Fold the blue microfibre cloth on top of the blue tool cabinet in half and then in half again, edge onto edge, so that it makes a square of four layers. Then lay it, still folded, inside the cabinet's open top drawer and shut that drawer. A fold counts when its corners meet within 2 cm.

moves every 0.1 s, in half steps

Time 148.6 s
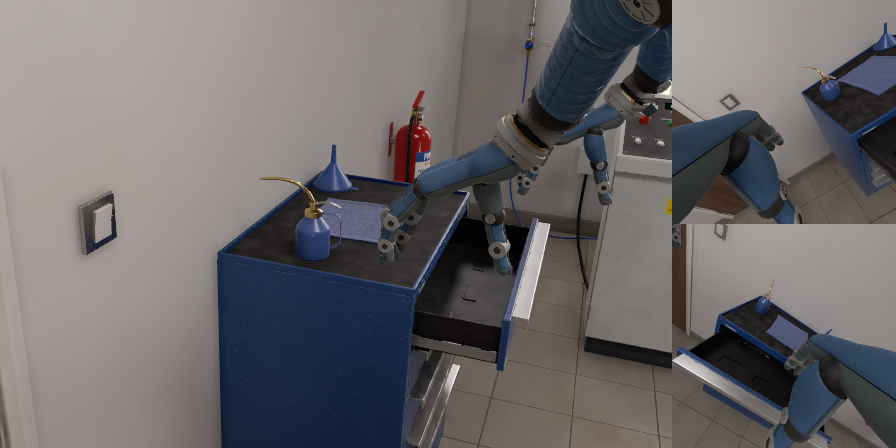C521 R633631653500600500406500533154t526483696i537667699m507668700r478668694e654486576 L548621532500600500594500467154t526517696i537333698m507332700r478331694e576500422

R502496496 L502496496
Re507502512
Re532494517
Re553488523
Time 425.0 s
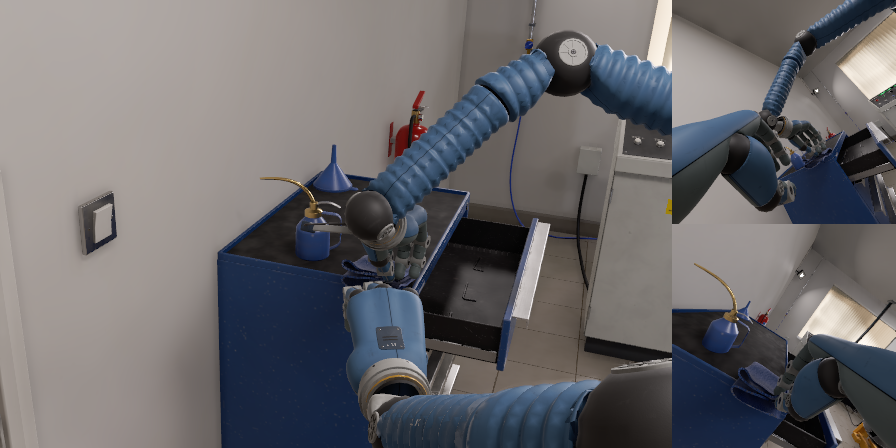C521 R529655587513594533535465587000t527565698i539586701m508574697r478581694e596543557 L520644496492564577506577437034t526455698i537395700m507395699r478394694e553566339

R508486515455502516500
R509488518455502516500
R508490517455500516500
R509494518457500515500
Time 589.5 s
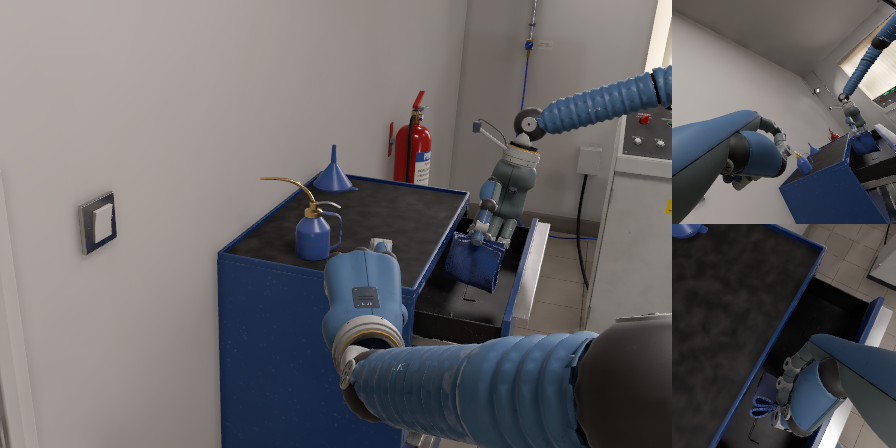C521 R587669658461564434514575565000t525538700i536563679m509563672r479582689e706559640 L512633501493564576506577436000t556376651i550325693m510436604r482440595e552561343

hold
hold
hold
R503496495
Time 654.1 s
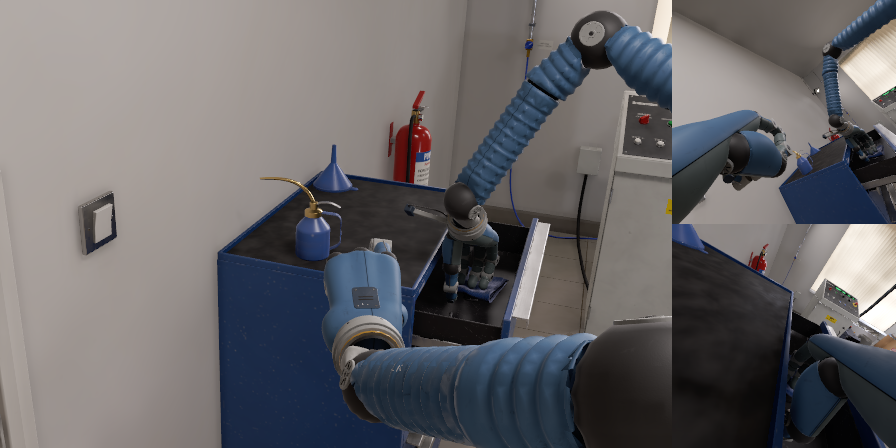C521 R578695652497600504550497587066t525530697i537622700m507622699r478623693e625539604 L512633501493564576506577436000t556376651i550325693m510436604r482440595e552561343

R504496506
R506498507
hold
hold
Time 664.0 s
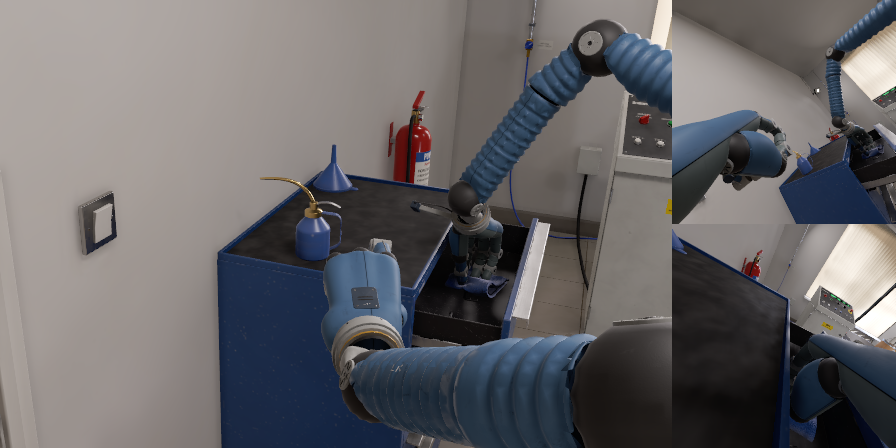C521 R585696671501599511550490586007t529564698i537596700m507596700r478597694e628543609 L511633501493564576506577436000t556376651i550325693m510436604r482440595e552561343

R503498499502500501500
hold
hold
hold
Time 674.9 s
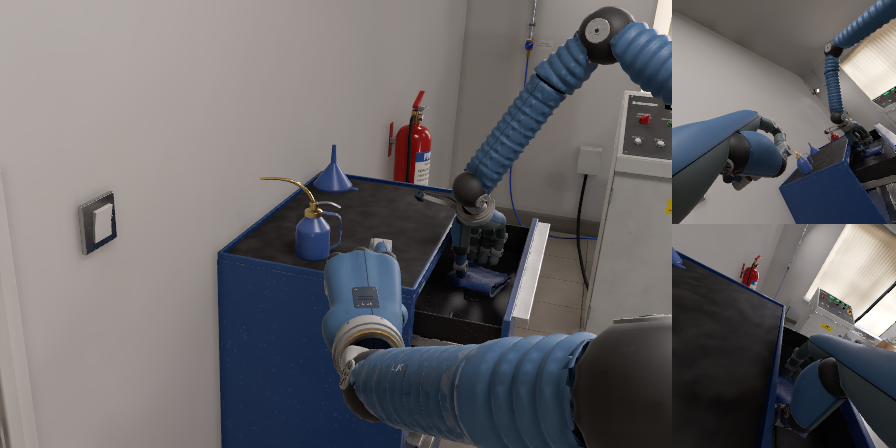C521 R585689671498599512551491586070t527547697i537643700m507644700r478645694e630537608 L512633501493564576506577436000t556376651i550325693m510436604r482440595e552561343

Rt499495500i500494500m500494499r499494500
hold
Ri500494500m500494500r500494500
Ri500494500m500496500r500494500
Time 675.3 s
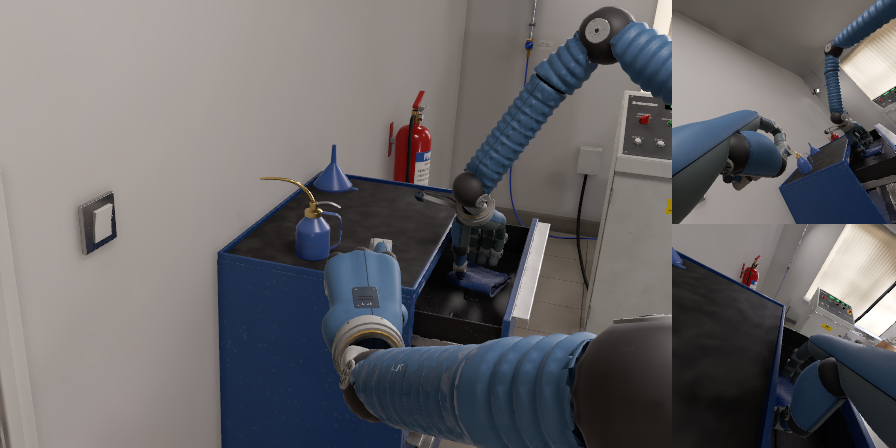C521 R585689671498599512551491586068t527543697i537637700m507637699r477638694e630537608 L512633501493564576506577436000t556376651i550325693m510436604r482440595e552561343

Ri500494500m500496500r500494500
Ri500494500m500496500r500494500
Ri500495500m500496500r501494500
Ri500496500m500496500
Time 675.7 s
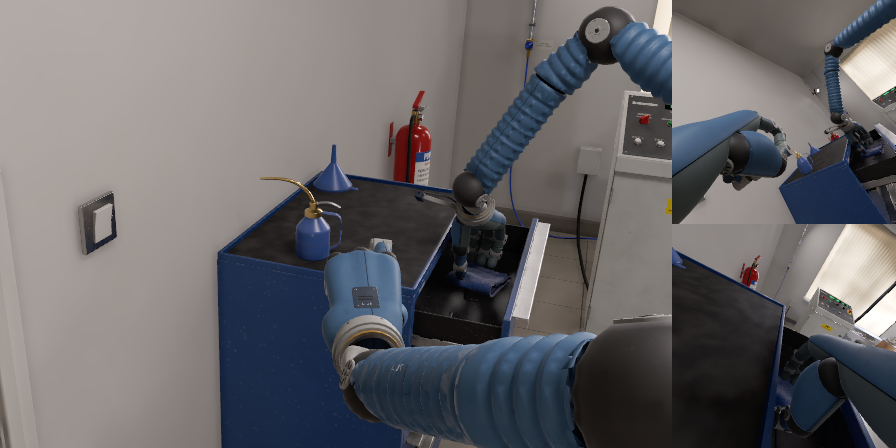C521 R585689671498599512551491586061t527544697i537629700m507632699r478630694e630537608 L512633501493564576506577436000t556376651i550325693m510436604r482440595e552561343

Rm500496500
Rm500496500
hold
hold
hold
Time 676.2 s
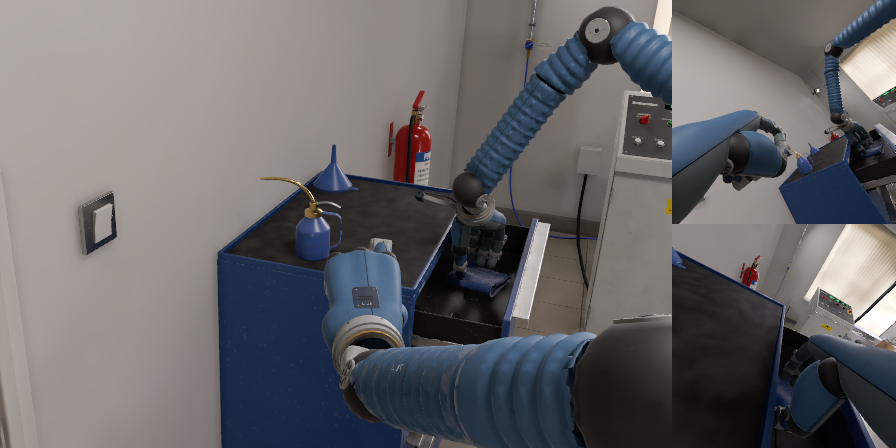C521 R585689671498599512551491586059t527544697i537628700m507628699r478629694e630537608 L512633501493564576506577436000t556376651i550325693m510436604r482440595e552561343

R511494501496496503500t500499500
R520494500493494506500
R532494502488490507500
R538496500485488508500
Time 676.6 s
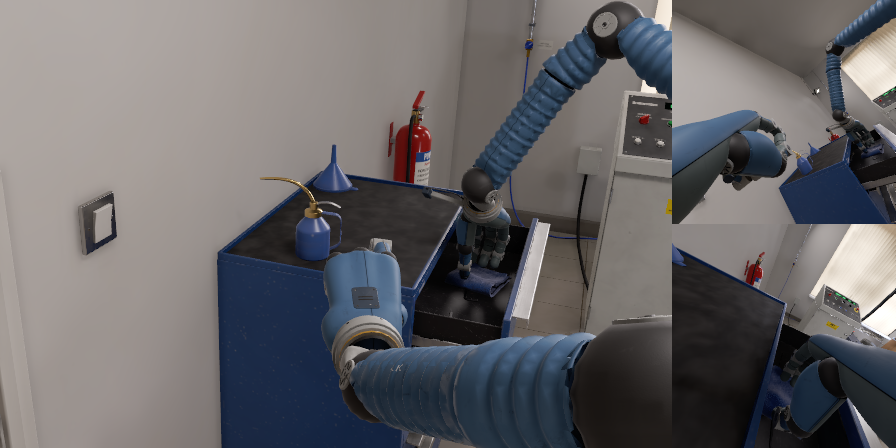C521 R588689671495600507547496588059t527543697i537628700m507628699r478629694e634534610 L512633501493564576506577436000t556376651i550325693m510436604r482440595e552561343

R539494503484488510500
R539496503486488511500
R531498499488490507500
R523502498491494505500
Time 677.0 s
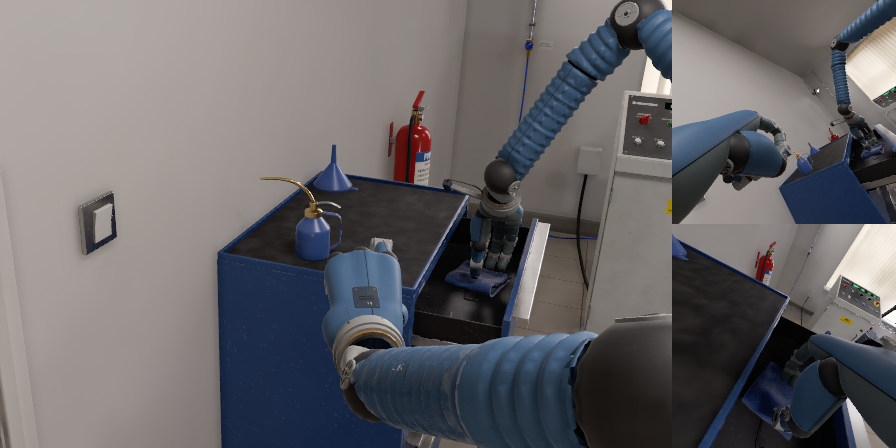C521 R594690671489599498540507591059t527543697i537628700m507628699r478629694e646531617 L512632501493564576506577436000t556376651i550325693m510436604r482440595e552561343

hold
hold
hold
hold
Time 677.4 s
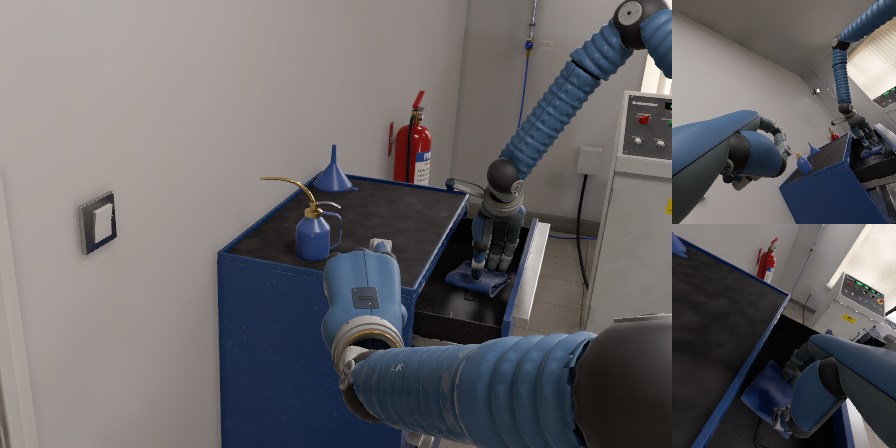C521 R594690671488599496540508591059t527543697i537628700m507628699r478629694e649531618 L511633501493564576506577436000t556376651i550325693m510436604r482440595e552561343

L504496497
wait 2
R503502499
R503508499502498501500
R503512499
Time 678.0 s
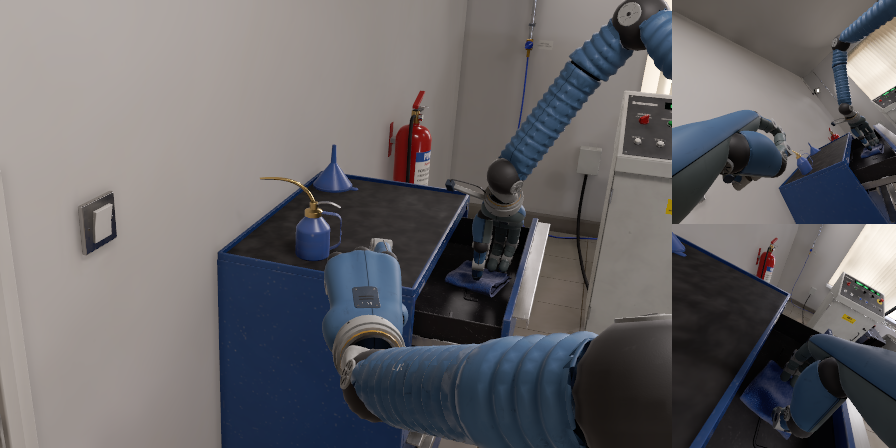C521 R594691671488599497540508591059t527543697i537628700m507628699r478629694e648531618 L512633501493564576506577436000t556376651i550325693m510436604r482440595e552561343

R503512499
R503512499503500499500
R501512498
hold
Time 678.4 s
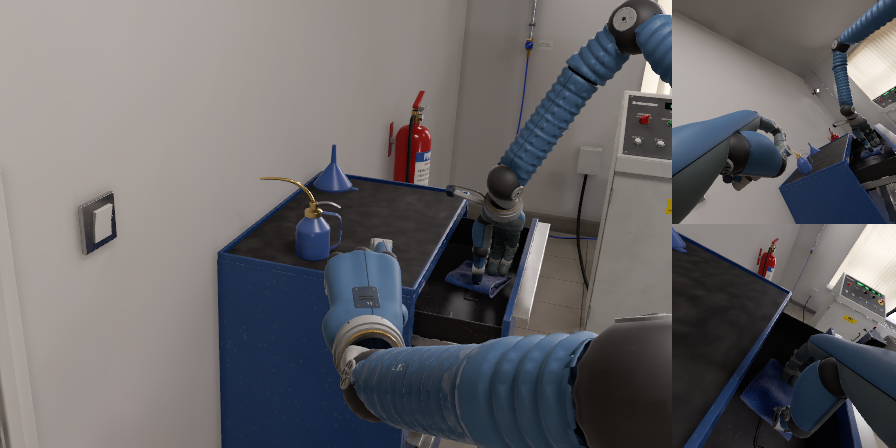C521 R595694671489599498539507592059t527543697i537628700m507628699r478629694e646533618 L512633501493564576506577436000t556376651i550325693m510436604r482440595e552561343

hold
hold
R504496497
hold
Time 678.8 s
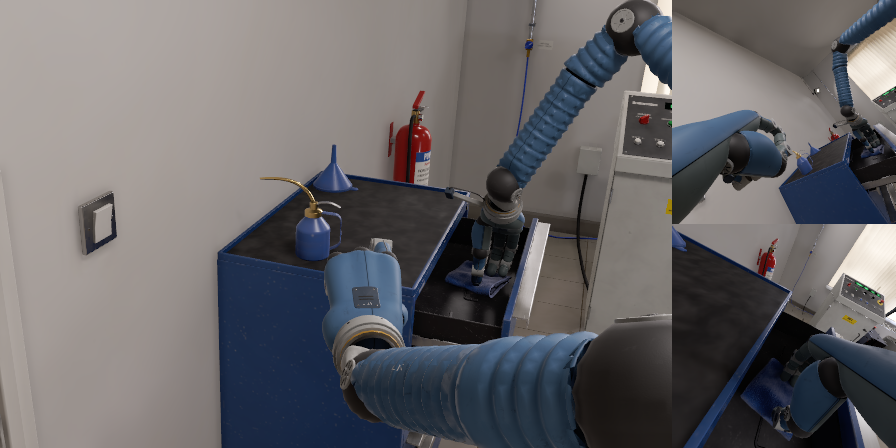C521 R595695671489599498539506592059t527543697i537628700m507628699r478629694e646534618 L512633501493564576506577436000t556376651i550325693m510436604r482440595e552561343

Rt500506500
Rt499502501
Rt499502501
Rt500504501
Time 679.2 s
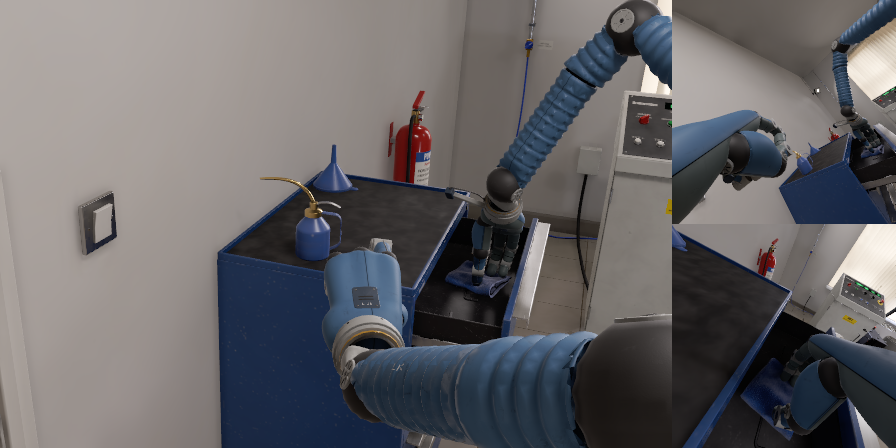C521 R595695671489599498539506592056t526545698i537628700m507628699r478629694e646534618 L512633501493564576506577436000t556376651i550325693m510436604r482440595e552561343

hold
Rt500506500
Rt501507499
Rt501507499
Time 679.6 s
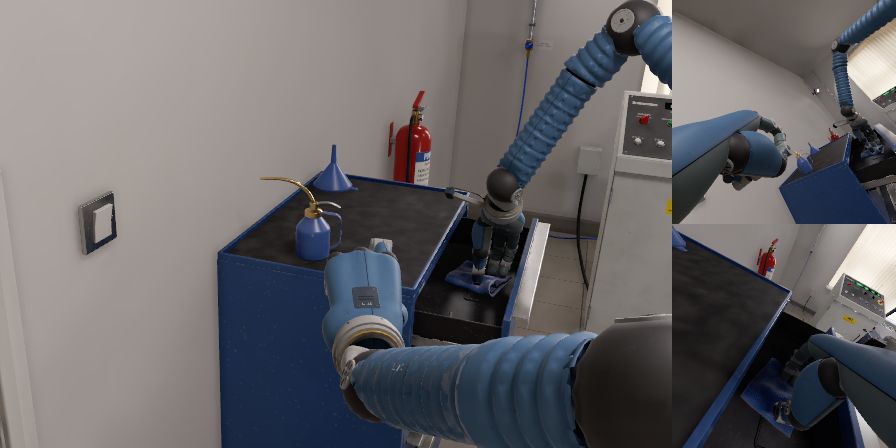C521 R595695671489599498539506592049t527553698i537628700m507628699r478629694e646534618 L512633501493564576506577436000t556376651i550325693m510436604r482440595e552561343

Rt501507499
Rt501507499
Rt501507499
Rt501507499
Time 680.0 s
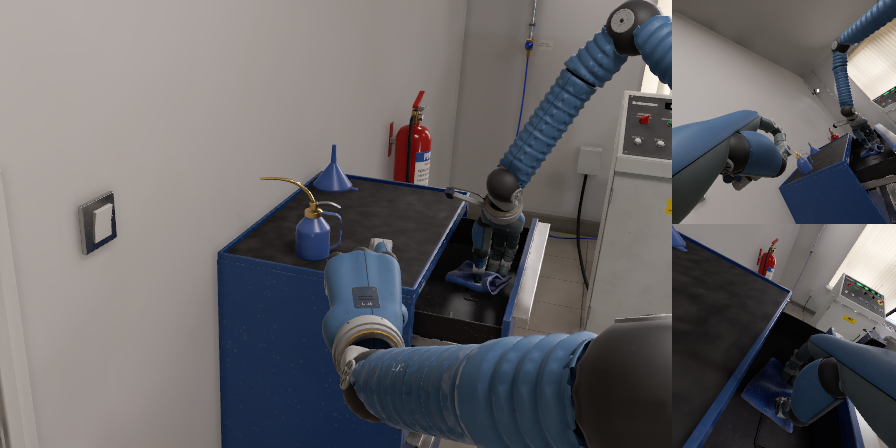C521 R595695671489599498539506592040t528562697i537628700m507628699r478629694e646534618 L512633501493564576506577436000t556376651i550325693m510436604r482440595e552561343

hold
hold
hold
hold
R502498496505500498500
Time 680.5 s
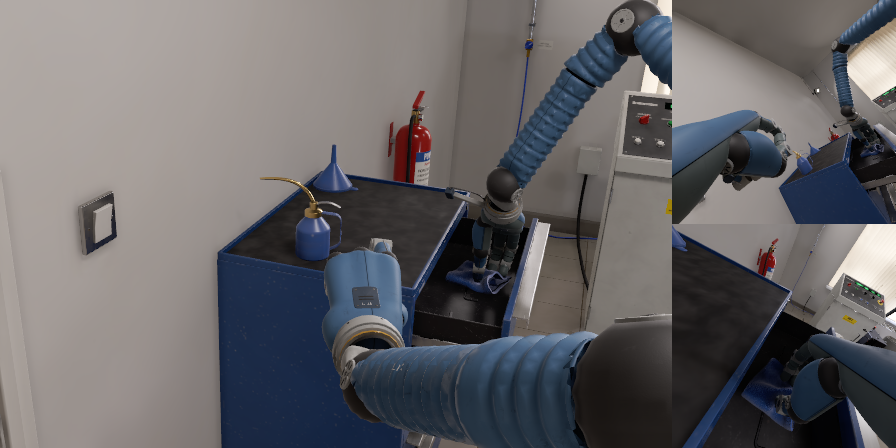C521 R595695671489599498539506592037t529565696i537628700m507627699r478629694e646534618 L512633501493564576506577436000t556376651i550325693m510436604r482440595e552561343

R501502494513500495500
R500506491519502491500
R498508490525502489500
R496506489527502489500
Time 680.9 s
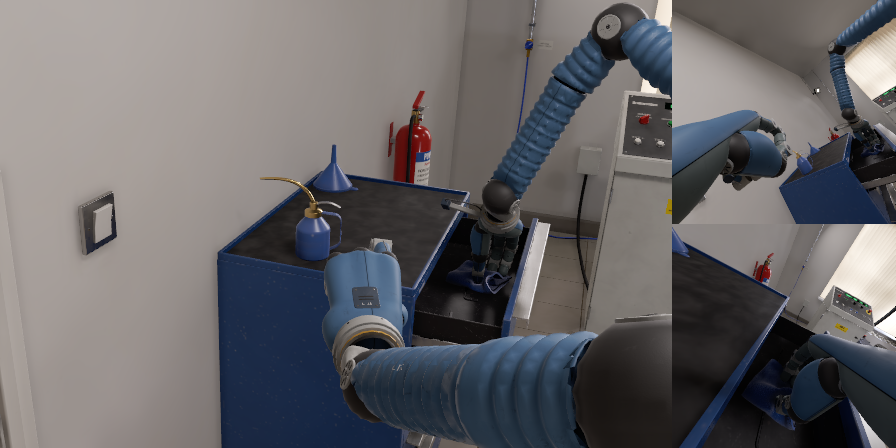C521 R594696671494599510540494591036t529565696i537628700m507627699r478629694e637535613 L512633501493564576506577436000t556376651i550325693m510436604r482440595e552561343

R497502488533500487500
R499500488533500487500
R499498488533500487500
R499498488525502489500
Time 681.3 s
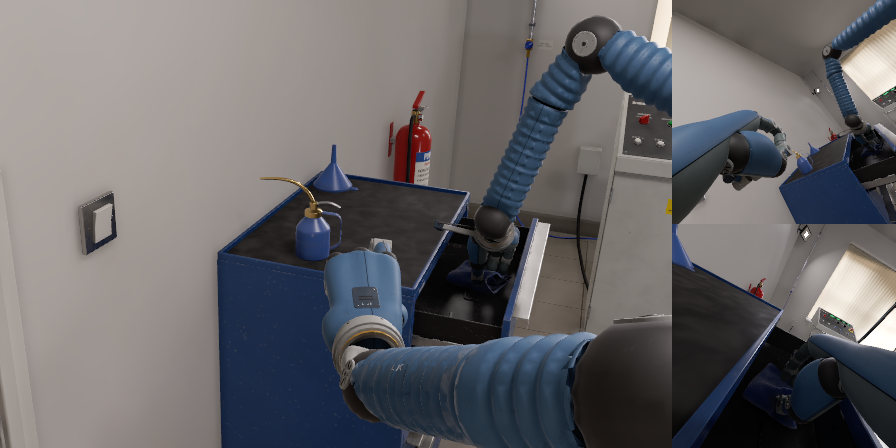C521 R594696671502596529539473588036t529566696i537628700m507627699r478629694e623541603 L512633501493564576506577436000t556376651i550325693m510436604r482440595e552561343

R500498491517500492500
R501498494509500495500
R503498499
hold
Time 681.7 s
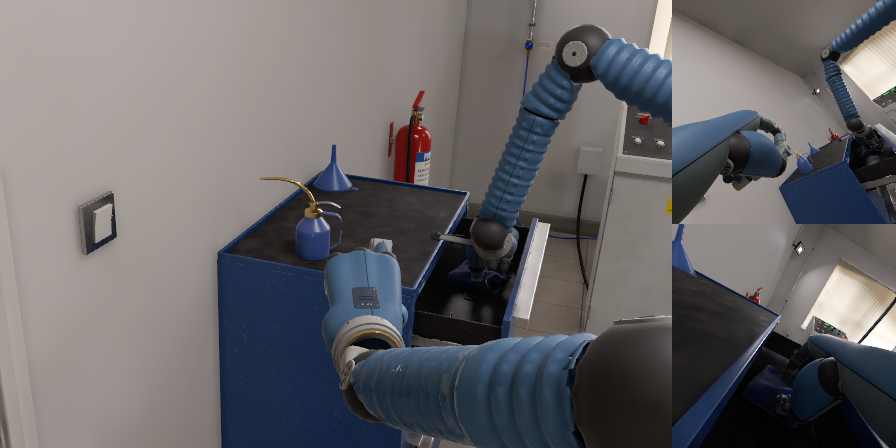C521 R594696670504594534538467586036t529566696i537628700m507627699r478629694e617544599 L512633500493564576506577436000t556376651i550325693m510436604r482440595e552561343

R503496499500500500500
R502498496503500499500
R500500496505500498500
R500504496508500497500
R500504496508500497500
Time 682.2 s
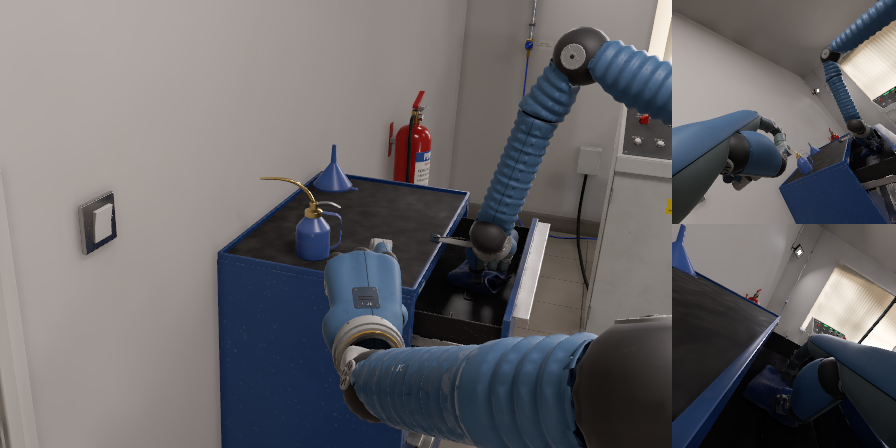C521 R594696670505593537538464585035t529567696i537628700m507627699r478629694e615546598 L512633500493564576506577436000t556376651i550325693m510436604r482440595e552561343

hold
R501500498503500499500
R503500499
hold
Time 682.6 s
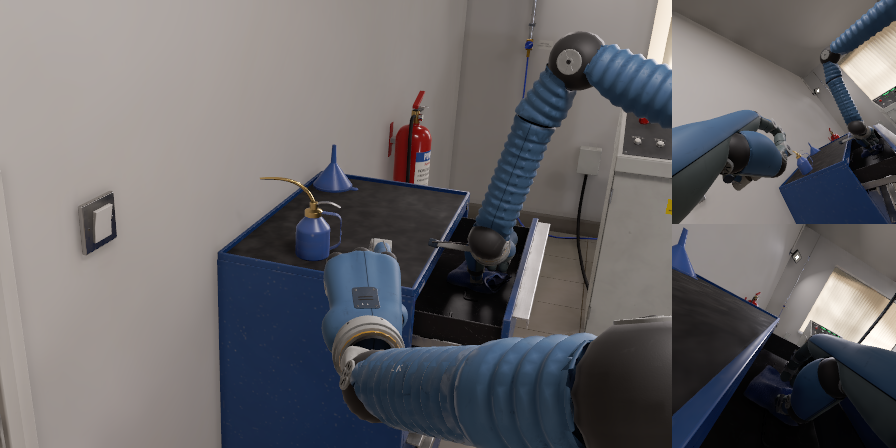C521 R594697670506592539538462584035t529567696i537628700m507627699r478629694e614548596 L512633500493564576506577436000t556376651i550325693m510436604r482440595e552561343

hold
Rt500498501
Ri500496500m500497501r500496500
Rr499495500
Ri500496500m500497501r499495500
Ri500496500m500496500r500495500
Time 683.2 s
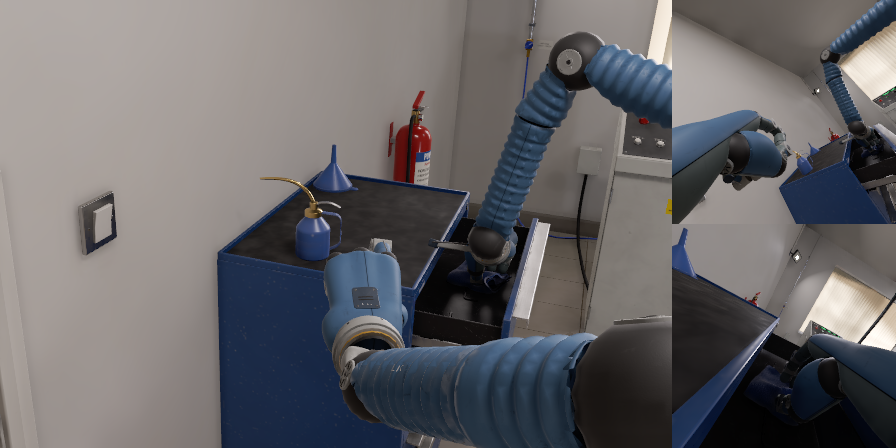C521 R594697670506592539538462584031t529567696i537624700m507625700r478624694e614548596 L512633500493564576506577436000t556376651i550325693m510436604r482440595e552561343

Ri500496500m500496500r500495500
Ri500496500m500496500r500495500
Ri500496500m500496500r500496500
Ri500496500m500496500
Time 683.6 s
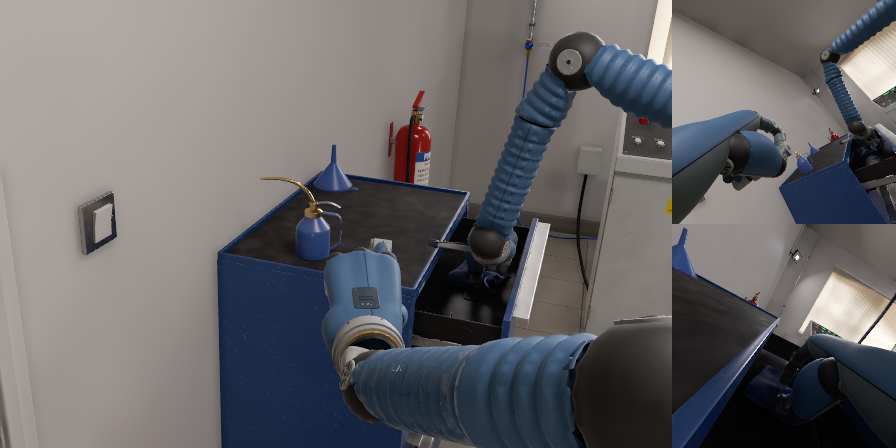C521 R594697670506592539538462584026t529567696i537619700m507619700r478618694e614548596 L512633500493564576506577436000t556376651i550325693m510436604r482440595e552561343

Rm500496500
hold
Rt500497501
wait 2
R504500502495500502500
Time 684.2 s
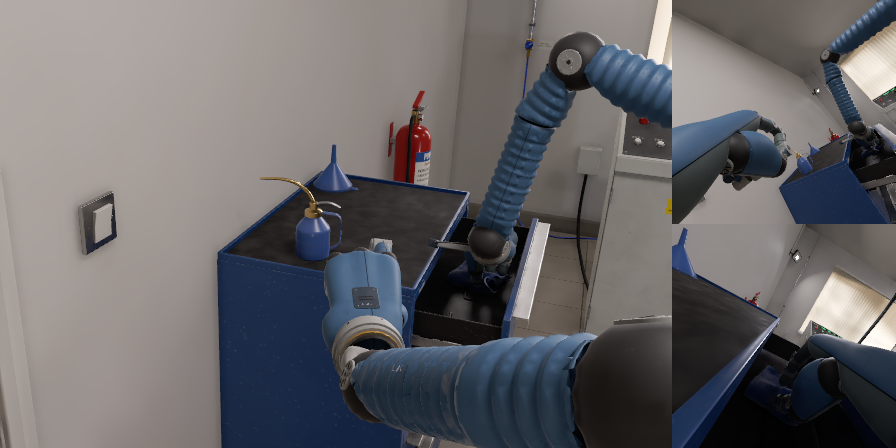C521 R594697670506592539538462584023t529567696i537616700m507616700r478617694e614548596 L512633500493564576506577436000t556376651i550325693m510436604r482440595e552561343

R505500503489500504500
R506500505483500508500
R506500505479500508500
R505500504481500509500
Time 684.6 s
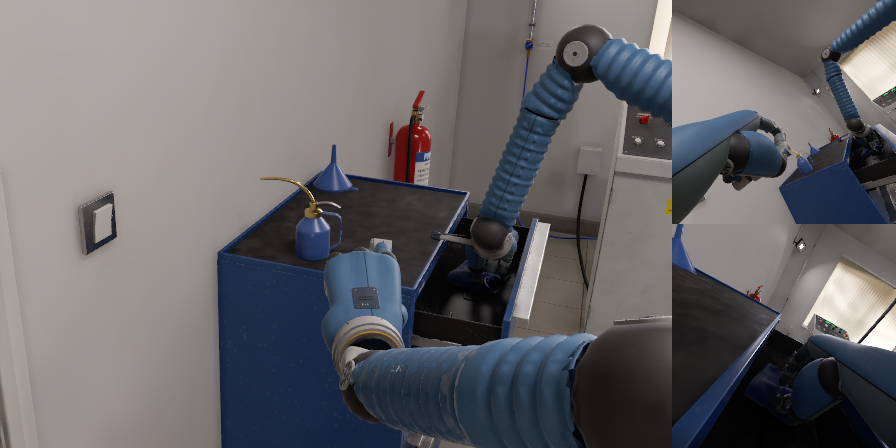C521 R594697670503595531539470587023t529568696i537616700m507616700r478617694e619544601 L512633500493564576506577436000t556376651i550325693m510436604r482440595e552561343

R505500504484500506500
R504500502491500505500
R503500499
hold
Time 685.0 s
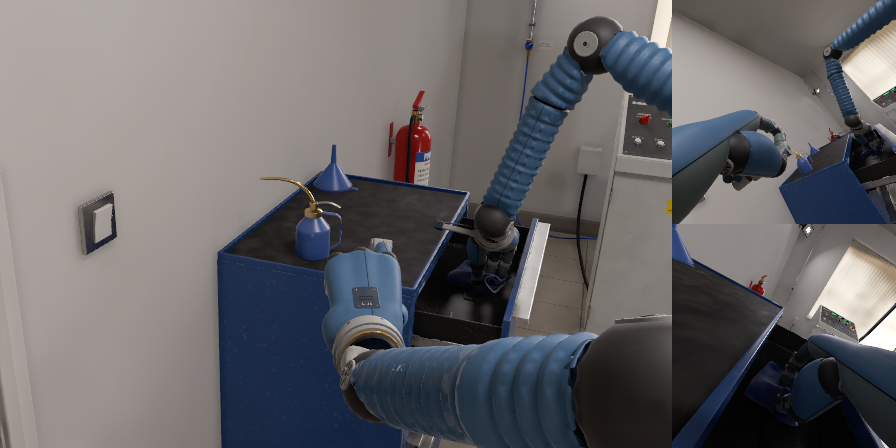C521 R594697671500597524539478589022t529568696i537616700m507615700r478617694e624541605 L512633501493564576506577436000t556376651i550325693m510436604r482440595e552561343

hold
Ri500504500m500503499r501504500
hold
Ri500504500r500504500
Ri500504500m500504500r500504500
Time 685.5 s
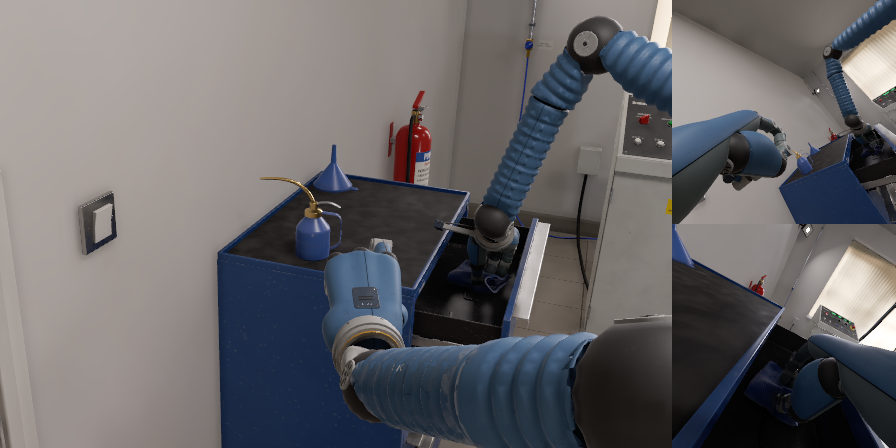C521 R594697671500597525540477589025t529568696i537620700m507618699r479621694e624541604 L512633501493564576506577436000t556376651i550325693m510436604r482440595e552561343

Ri500504500m500504500r500504500
Ri500504500m500505500r500504500
Ri500504500m500505500r500504500
Ri500504500m500505500r500504500
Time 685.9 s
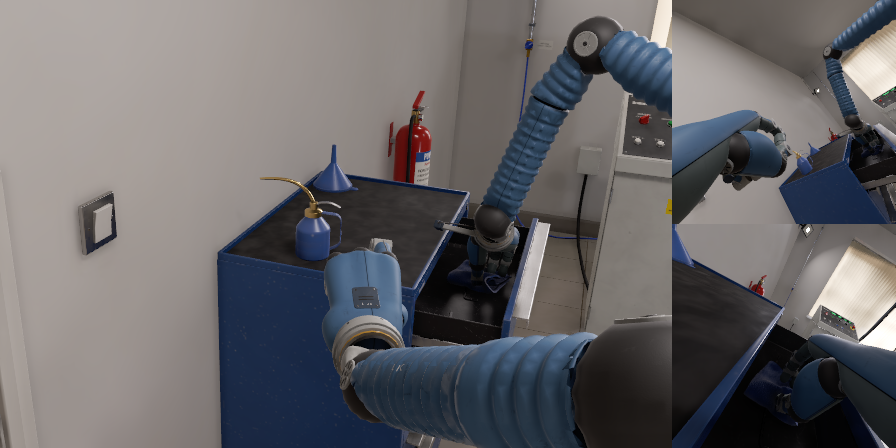C521 R594697671500597525539477589031t529568696i537625700m507624699r478626694e624541604 L512633501493564576506577436000t556376651i550325693m510436604r482440595e552561343

Rm500504500
hold
hold
hold
R503502499495500502500t500497501
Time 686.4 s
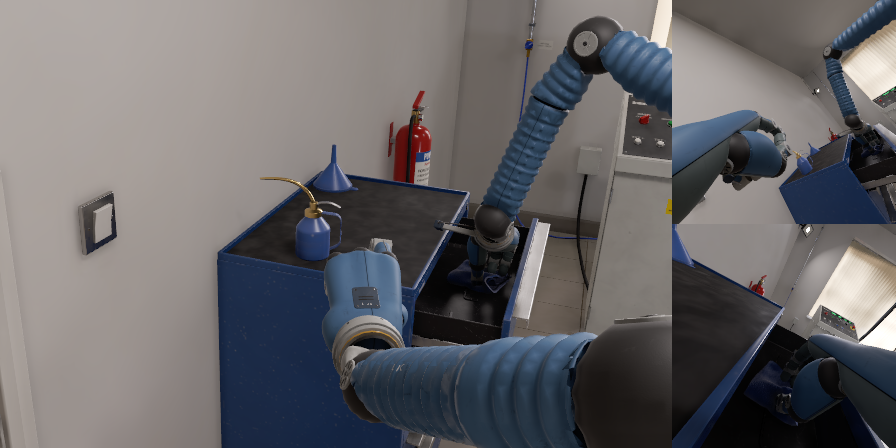C521 R594697670500597524539477589034t529568696i537628700m507627699r478628694e624541604 L512633500493564576506577436000t556376651i550325693m510436604r482440595e552561343

R503504499491500505500
R504504502489500506500
R504504500489500506500
hold
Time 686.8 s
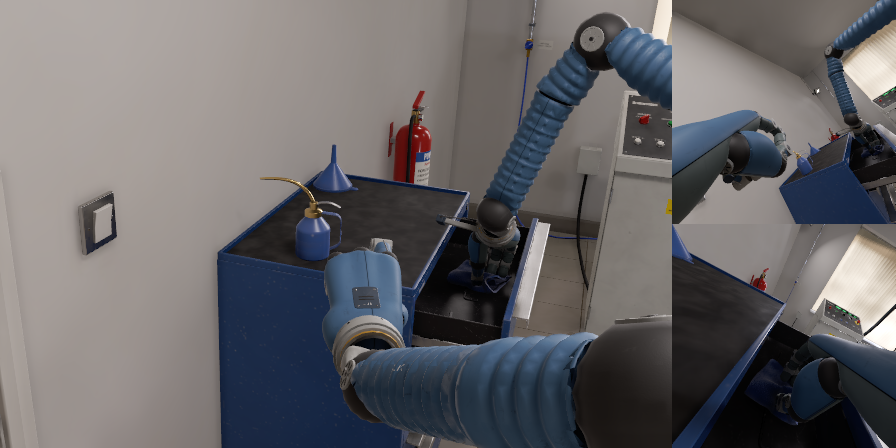C521 R594698671497598518540484590033t529569695i537628700m507628699r478628694e628540607 L512632500493564576506577436000t556376651i550325693m510436604r482440595e552561343

hold
hold
Ri500506500m500506501r500505500
hold
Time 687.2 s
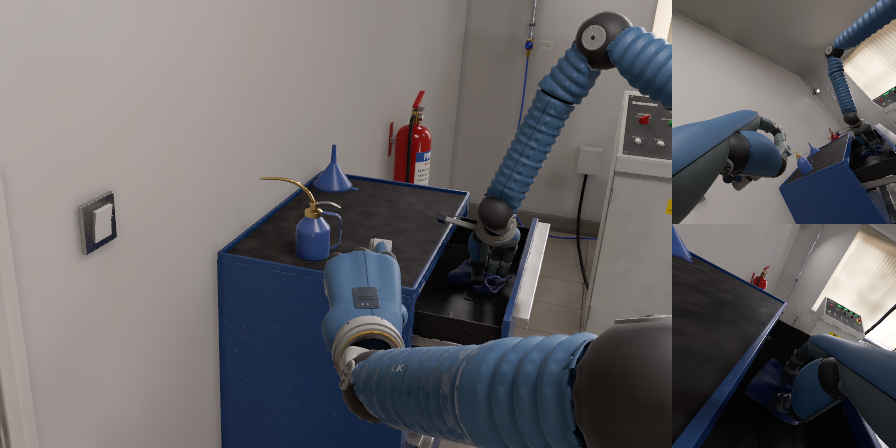C521 R594698670497598518540485590035t529569695i537631700m507630700r478631694e629539608 L512633500493564576506577436000t556376651i550325693m510436604r482440595e552561343

Ri500506500r500505500
Ri500506500m500505500r500505500
Rr500505500
Rm500504500r500504500
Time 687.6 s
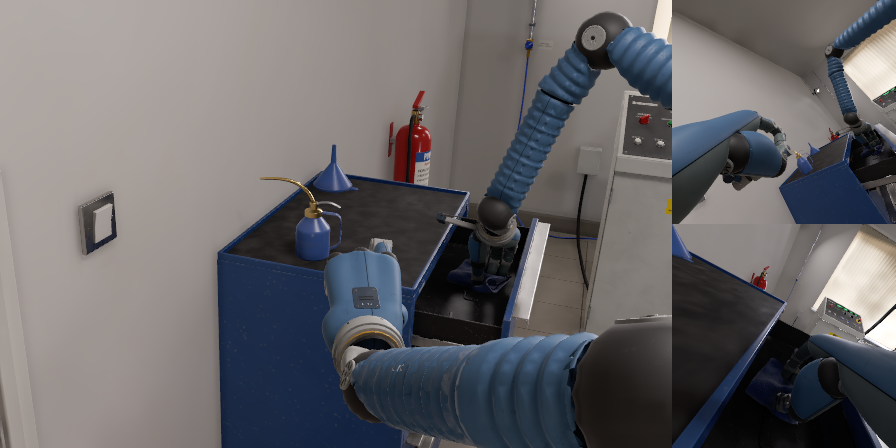C521 R594698670497598518540485590041t529570695i537638700m507636700r478637694e629539608 L512633500493564576506577436000t556376651i550325693m510436604r482440595e552561343

Rm500503500
Rt500496501
hold
R503502499
hold
Rt500497501
hold
R503502499499500502500
R503502499498500504500
R504502500496500505500
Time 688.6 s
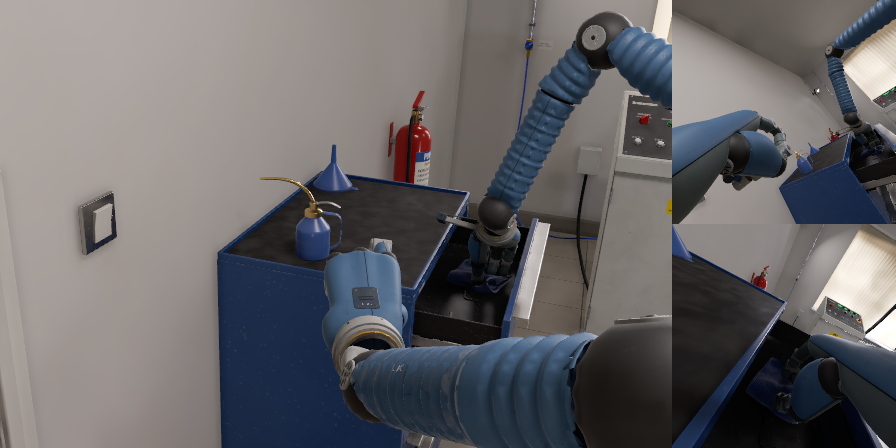C521 R594698670496598517540486590042t529570694i537638700m507637700r478638694e629539608 L512633500493564576506577436000t556376651i550325693m510436604r482440595e552561343

hold
hold
R504502497499500502500
hold
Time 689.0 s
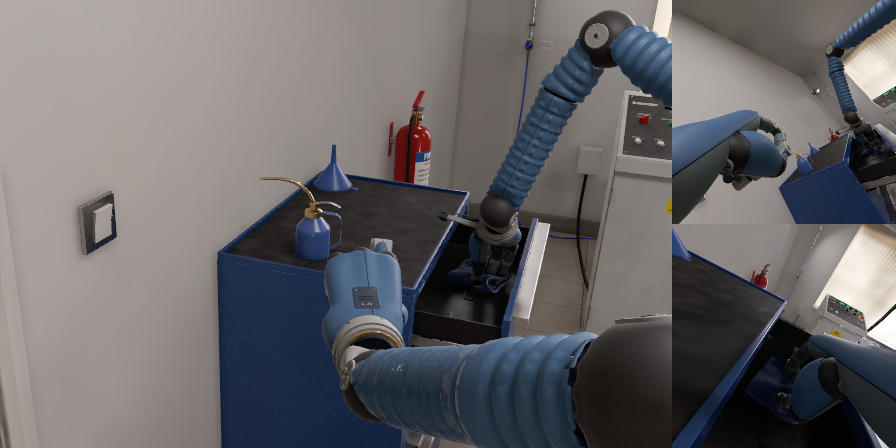C521 R594698670495599516540487591042t529570694i537638700m507637700r478638694e630539609 L512633500493564576506577436000t556376651i550325693m510436604r482440595e552561343

hold
Ri500506500m500506501r500506500
hold
Ri500506499m500506500r500506500
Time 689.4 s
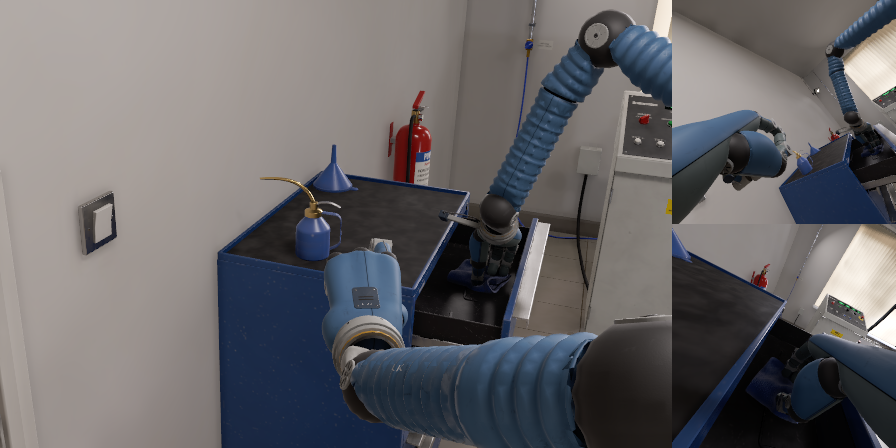C521 R594698670495599516540487591045t529570694i537642700m507640700r478642694e630539609 L512633500493564576506577436000t556376651i550325693m510436604r482440595e552561343

Ri500504500m500505500r500506500
Rm500505500
Rm500505500
R503502499i500502500m500505500
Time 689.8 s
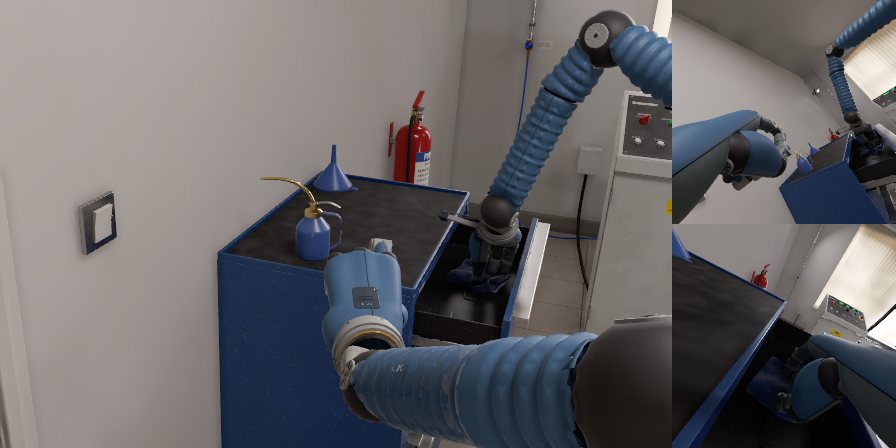C521 R594698670495599516540487591049t529570694i537646700m507644700r478647694e630539609 L512633500493564576506577436000t556376651i550325693m510436604r482440595e552561343

hold
hold
hold
R504494497
R504486497
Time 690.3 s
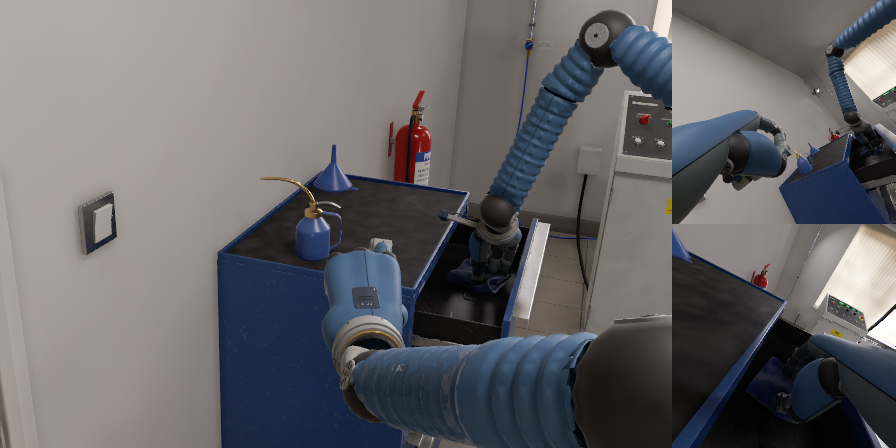C521 R594697670495599516540487591052t529570694i537648700m507646700r478648694e630539609 L512633501493564576506577436000t556376651i550325693m510436604r482440595e552561343

R503478499
R503474499
R503472499
R502470496
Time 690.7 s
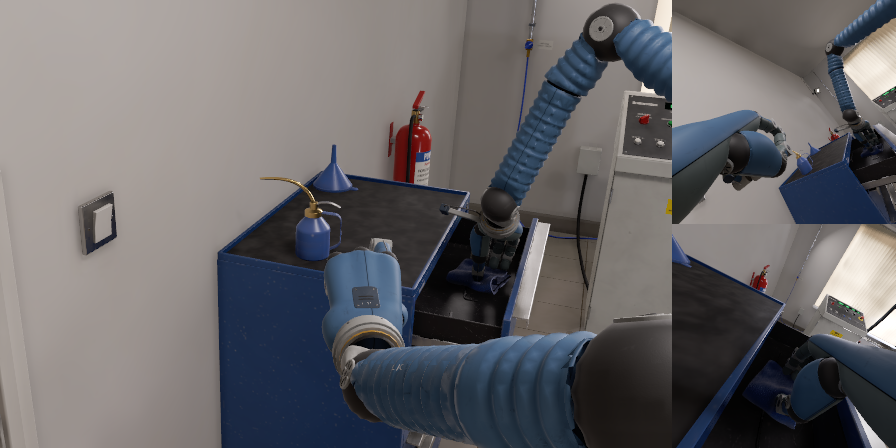C521 R594694671494599516541488591055t529567695i537648700m507647700r478648694e632535609 L512633501493564576506577436000t556376651i550325693m510436604r482440595e552561343

R502472496
R501474498
R501482498
hold
